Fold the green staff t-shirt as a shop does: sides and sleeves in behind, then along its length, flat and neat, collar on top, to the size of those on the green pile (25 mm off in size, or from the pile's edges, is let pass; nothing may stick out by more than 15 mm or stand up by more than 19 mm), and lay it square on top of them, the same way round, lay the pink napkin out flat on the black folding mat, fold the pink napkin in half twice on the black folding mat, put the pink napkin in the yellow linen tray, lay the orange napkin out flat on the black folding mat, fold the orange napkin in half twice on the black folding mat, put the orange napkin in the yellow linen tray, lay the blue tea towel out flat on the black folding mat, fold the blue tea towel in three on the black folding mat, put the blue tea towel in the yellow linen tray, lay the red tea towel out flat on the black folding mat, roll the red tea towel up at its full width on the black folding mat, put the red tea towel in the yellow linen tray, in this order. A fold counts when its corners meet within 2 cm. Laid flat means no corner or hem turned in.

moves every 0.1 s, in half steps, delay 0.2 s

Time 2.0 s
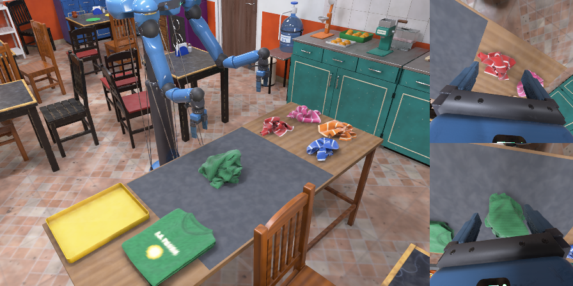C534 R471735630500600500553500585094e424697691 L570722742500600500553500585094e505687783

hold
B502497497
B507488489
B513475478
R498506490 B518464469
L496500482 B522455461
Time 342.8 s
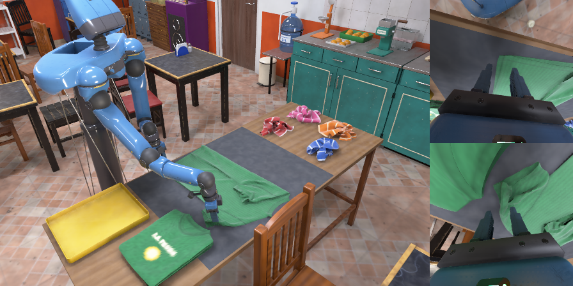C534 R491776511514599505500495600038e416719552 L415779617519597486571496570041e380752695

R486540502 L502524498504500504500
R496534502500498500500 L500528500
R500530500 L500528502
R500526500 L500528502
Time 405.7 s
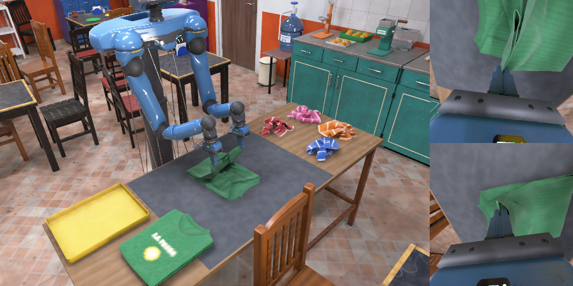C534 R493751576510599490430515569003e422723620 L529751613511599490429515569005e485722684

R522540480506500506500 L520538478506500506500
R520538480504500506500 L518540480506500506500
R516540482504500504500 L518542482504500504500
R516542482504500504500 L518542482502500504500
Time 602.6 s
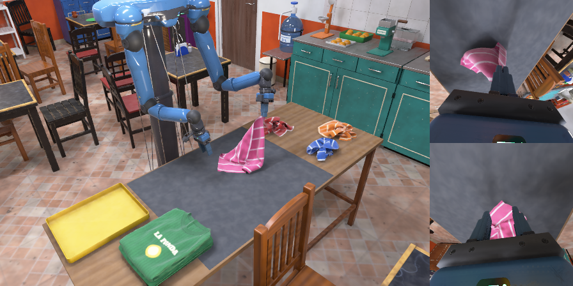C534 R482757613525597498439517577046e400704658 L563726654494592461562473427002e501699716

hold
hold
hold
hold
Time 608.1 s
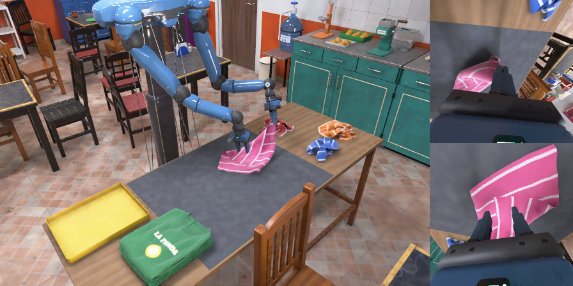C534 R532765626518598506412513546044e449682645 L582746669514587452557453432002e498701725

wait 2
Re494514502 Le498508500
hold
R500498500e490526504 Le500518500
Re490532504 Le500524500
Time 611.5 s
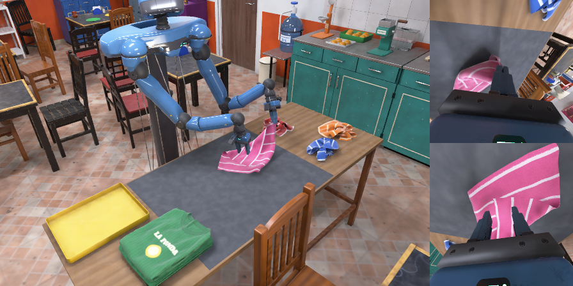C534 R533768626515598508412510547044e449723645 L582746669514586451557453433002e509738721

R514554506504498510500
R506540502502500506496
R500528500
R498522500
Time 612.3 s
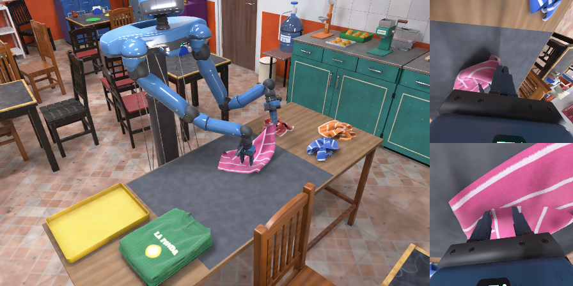C534 R538788627506599512411500546046e459712643 L582746669514586451557453433002e509738721

R500504500
hold
hold
R500504500502500500495
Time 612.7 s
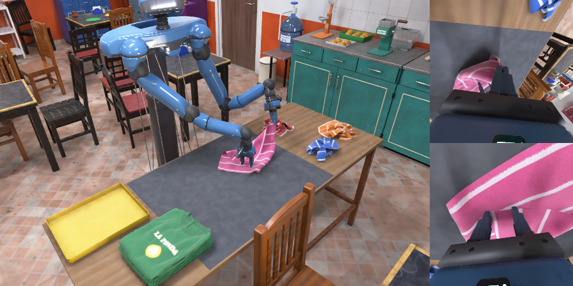C534 R538790627506599512411500546045e460711643 L582747669514586451557453433002e509738721

hold
R498502500
hold
hold
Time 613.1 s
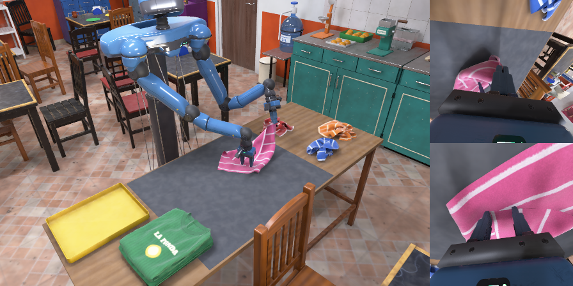C534 R538790627507599512411500546045e460711643 L582746670514586451557453433002e509738721

hold
R498504500500500500495
R500504500
R502504498500500502496
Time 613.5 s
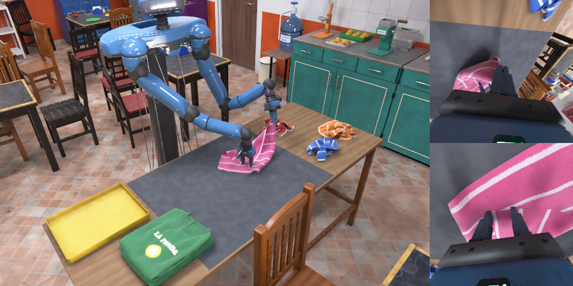C534 R538790627507599512411501546036e460711643 L582747669514586451557453433002e509738721

hold
R502504498500500500495
R502504498
R502504498500500502496
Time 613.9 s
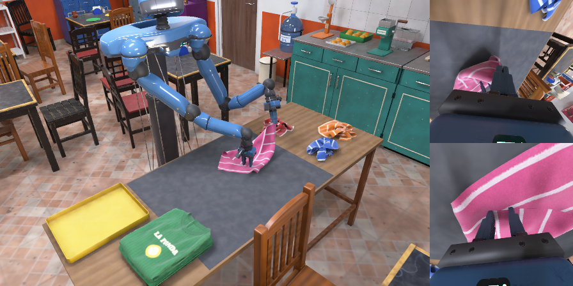C534 R539790627507599512411501546027e461709642 L582746670514586451557453433002e509738721

R504504496
R504504498500500500496
R502504498
R502504498502500500495
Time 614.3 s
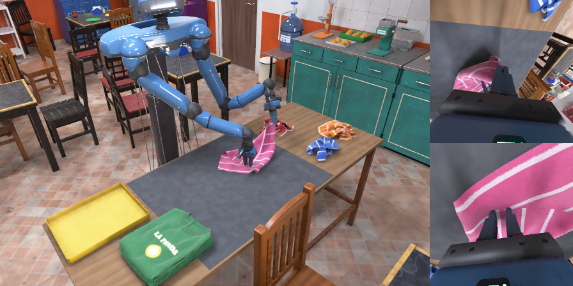C534 R540790626507599512411500546018e463706642 L582746670514586451557453433002e509738721

R502504498
R502504498500500502497
R504504498
R502502498500500500495e522458492
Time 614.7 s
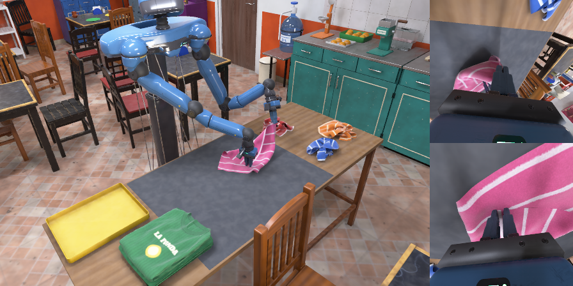C534 R541790626507599512411501546010e465703641 L582746670514586451557453433002e509738721

R500502498500500500495e512476496
hold
R498502500
hold
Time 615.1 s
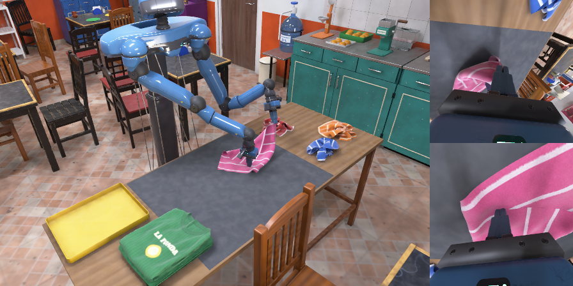C534 R541790625507599512411500546000e469695639 L582747670514586451557453433002e509738721

hold
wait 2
R498498498500500500508e490520502
R498494498500500500512e480540504
R498486500e474548508
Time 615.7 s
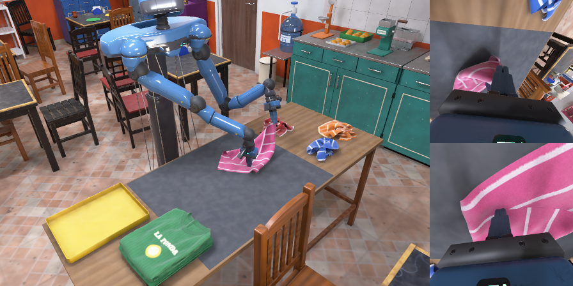C534 R541790625507599512411500546000e469695639 L582746670514586451557453433002e509738721

R494478502500500500523e470552510
R492464504496500500500e468554515
R492452506490500502522e472548520
R492440508486500502500e478536522
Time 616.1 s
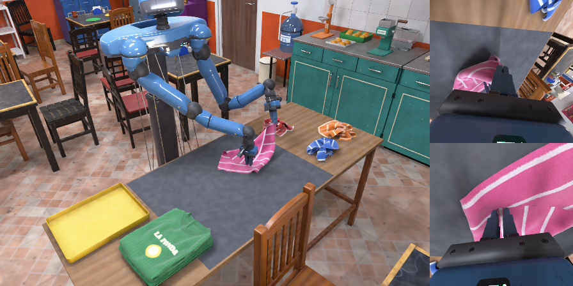C534 R540786625507599511411501546020e464705641 L582747669514586451557453433002e509737721

R490436506486502502511
R492444504488502502500
R494460502488500502500
R496478500
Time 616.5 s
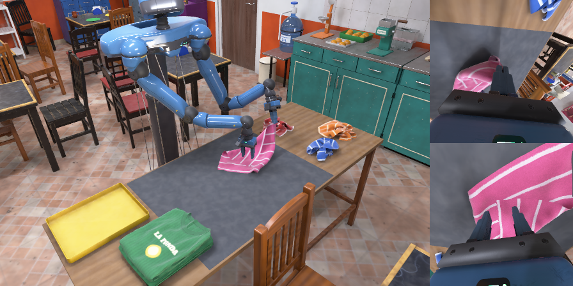C534 R538774626506600502412504547046e458714646 L582747669514586451557453433002e509737721

R500492502
hold
hold
R500500500
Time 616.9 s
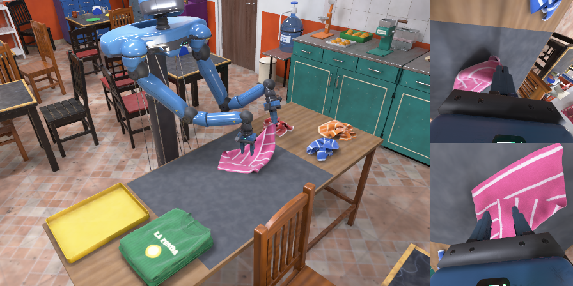C534 R538770627505600498412506547046e457716647 L582747669514586451557453433002e509738721

R500510500e502510500 L500510500e500512500
R500526500e502526500 L500526500e500528500
R500540500e500538500 L498540500e498540500
R500544500e500540500 L500544500e498542500
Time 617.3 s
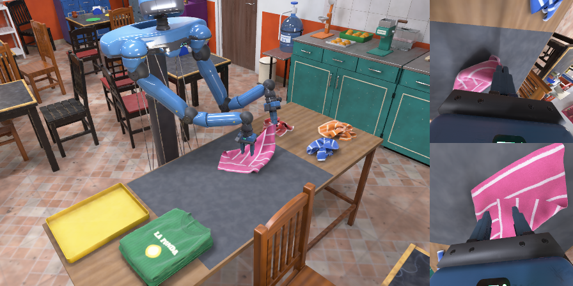C534 R538771627505600498412506547046e457716647 L582748669514586451557453433002e509738721

R500540500e500540500 L500540500e500540500
R498526500e502534500 L500526500e502532498
hold
hold
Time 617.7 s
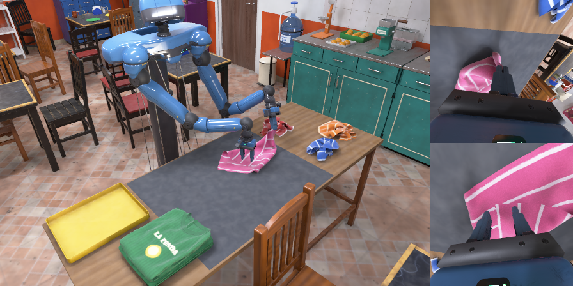C534 R538781627505600498412505547046e457725647 L582758669514586451557453433002e509747721

hold
hold
hold
hold
R500500500
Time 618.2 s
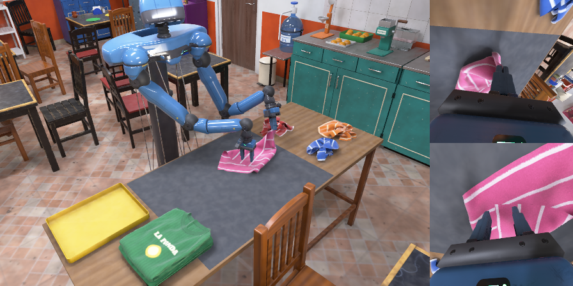C534 R538781627505600498412506547046e457727647 L582758669514586451557453433002e509749721

R500506502500502502500
R502522510500504502500
R502532514502506502500
R500530508502504502500
R500522502
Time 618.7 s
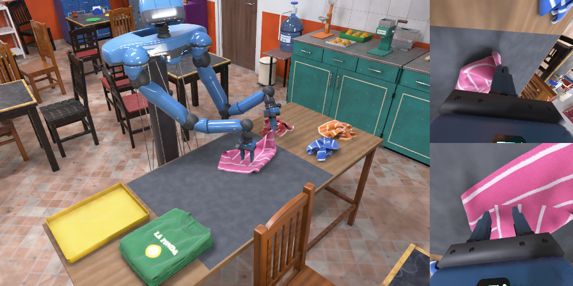C534 R538783628504600498412505548046e458726648 L582758669514586451557453433002e509749721

R500518500
R498514500
R498510500
R500510500
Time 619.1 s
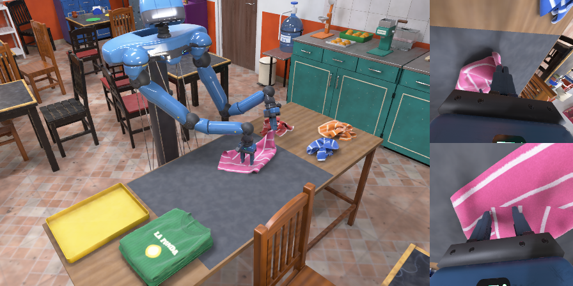C534 R538789629503600498413503550046e459726648 L582758669514586451557453433002e509749721

hold
R500506500
hold
hold
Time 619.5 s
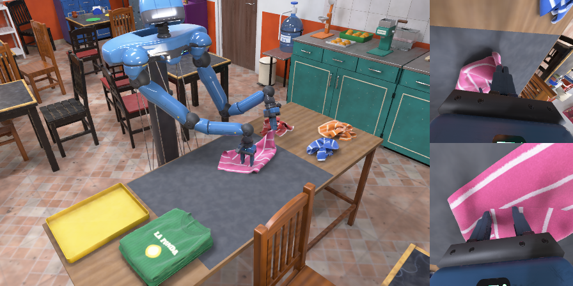C534 R538790629503600498413503549046e459725648 L582758669514586451557453433002e509749721

R500506498500500500494
hold
R500506500498500500493
hold
R500506500500500498497
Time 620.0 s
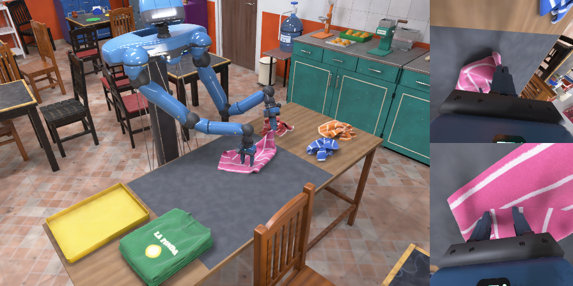C534 R538790629502600499413503549046e459725648 L582758669514586451557453433002e509749721

R502506498
R504506496500500498494
R506506496
R506506498498500500496
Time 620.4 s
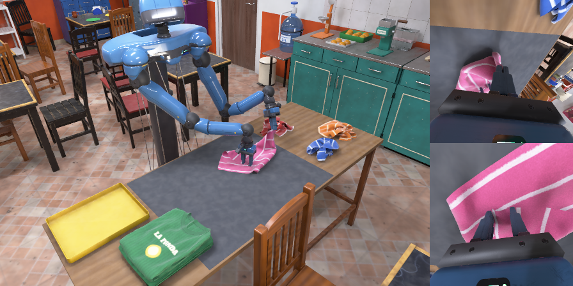C534 R538790629503600499413503549037e459725648 L582758669514586451557453433002e509749721

R506506498
R506506496500500500494
R506506496
R506508496500502498496
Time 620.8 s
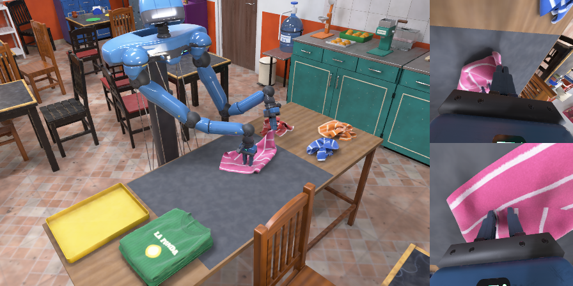C534 R539791628502600498413503549028e460723647 L582758669514586451557453433002e509749721

R504508496
R502506496498500500495
R504508496
R506508496500500500496
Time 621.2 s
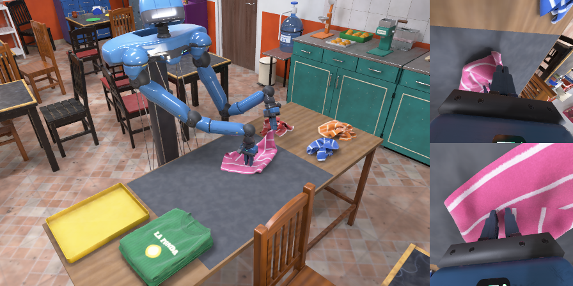C534 R540791628503600499413503550018e462722647 L582758670514586451557453433002e509749721

R504506496
R504506496500500498495
R504506496498500498495
R502506496
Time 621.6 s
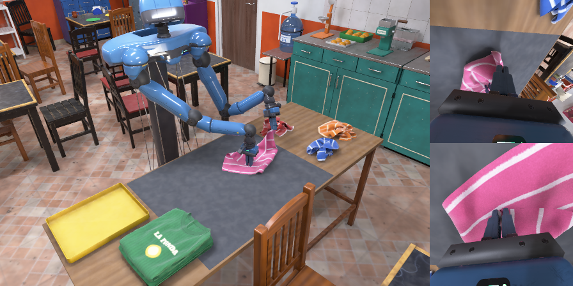C534 R541791627502600499413503550010e463720646 L582758670514586451557453433002e509749721

R502506498
hold
hold
hold
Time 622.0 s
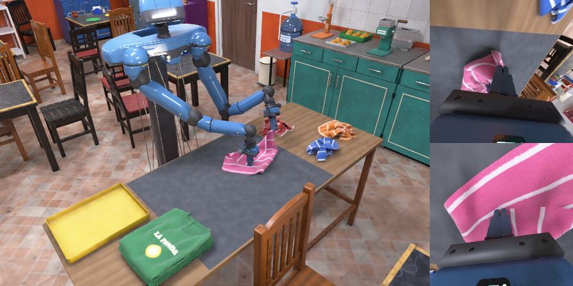C534 R542791626503600498413504550002e463719646 L582758669514586451557453433002e509749721

hold
R500504498 L500498500
R500494498e502486498 L500488500e500490500
R500478500e502468500 L500472500e500472500
R500458500500500500500e500458500 L500456500e500458500
R498446500e500458500 L498448500e504456498
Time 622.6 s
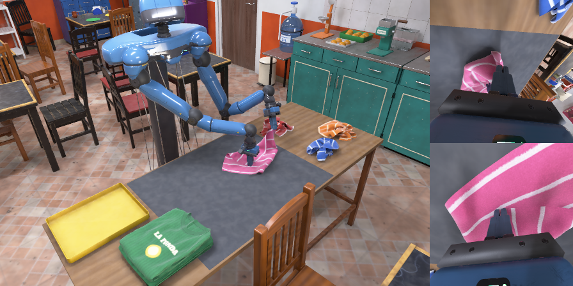C534 R542789626503600498413503550002e464718646 L582756669514586451557453433002e509748721

R498446500e498462500 L498448500e504456498
R498456502e500460500 L500454500e502458498
R500462500e500458500 L500460500e500460500
R502470500e502456500 L500472500e494462502
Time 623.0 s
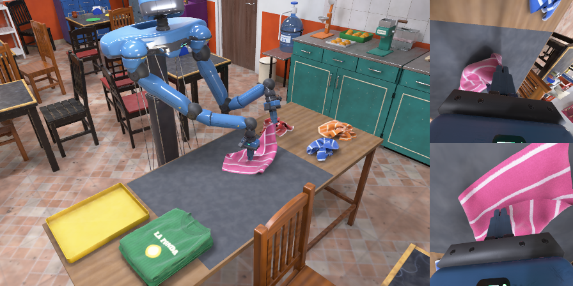C534 R542778626503600498413504550002e463709646 L581745669514586451557453433002e510739721

R500486500e502468500 L500486500e494476502
hold
hold
hold
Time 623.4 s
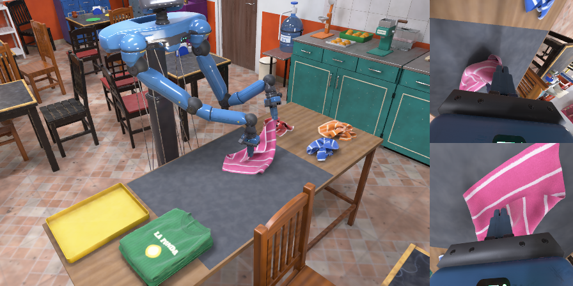C534 R542774626503600498413503550002e464700646 L582740669514586451557453433002e509731721

R500498500
hold
hold
hold
hold
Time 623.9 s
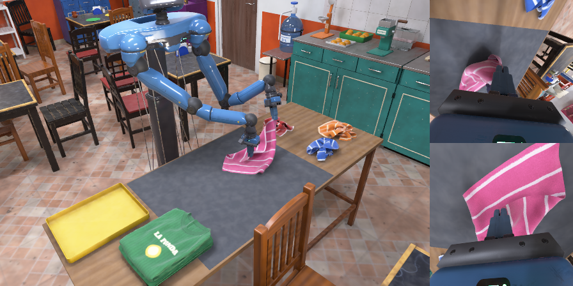C534 R542773626503600498413503550002e464701646 L582740669514586451557453433002e509731721

R498494496498502494500 L498496496500500498500
R496486490494506490500 L496492492
R488478484492508488500 L492488486500500498500
R482466478492506488500 L488484480498498496500
R472458474494506488500 L484478474
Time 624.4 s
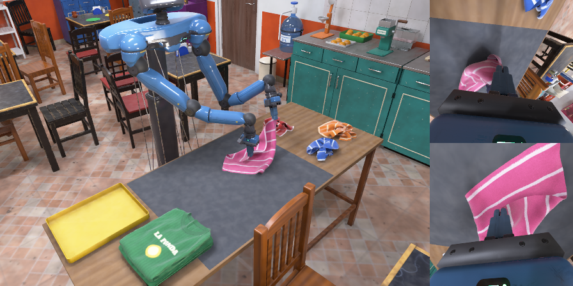C534 R542772625507600496415508551002e460705647 L581739669514586451557452433002e509731720

R469452467494508488500 L482476470498500498500
R465448461494508488500 L483474464
R463442457494506488500 L481472462500500496500
R461438453492506488500 L479470458
